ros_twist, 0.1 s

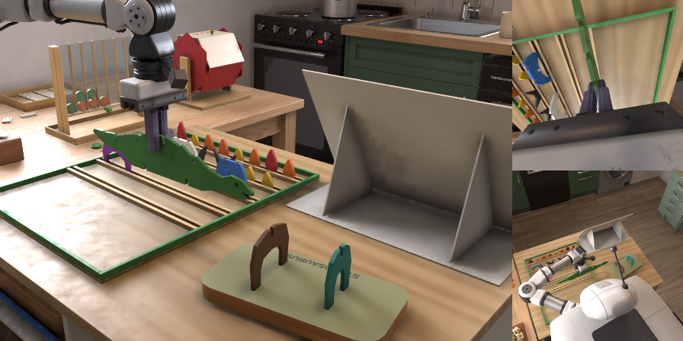R 612 -115 151, 0 1 -100, -100 4 0, 6. Base. Camera -56 -838 487, 74 56 -37, 60 -80 0

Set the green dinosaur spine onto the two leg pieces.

twist: {linear: {x: -0.040, y: -0.240, z: 0.058}, angular: {x: -0.01, y: 0.04, z: 0.12}}
gripper: {position: 0.000}
cmd_vel: {linear: {x: 0.000, y: 0.000}, angular: {z: 0.00}}
